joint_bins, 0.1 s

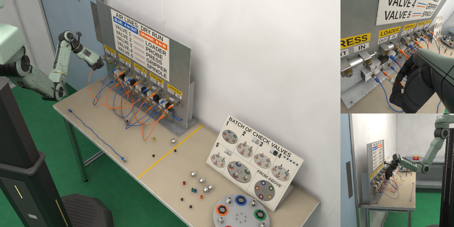R joints -8 27 91 -39 -111 93, 672 -44 217, 24 2 -97, -13 -99 -6, 0, tips 23 42 129, 24 67 131, 8 54 76, -13 52 68. Torso joints 791. Base. Camera -844 -903 1464, 69 18 -70, 25 -97 0

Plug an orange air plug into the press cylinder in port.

130 136 110 129 129 143 0 128 128 128 128 128 128 128 128 128 128 128 128 128 128 128 128
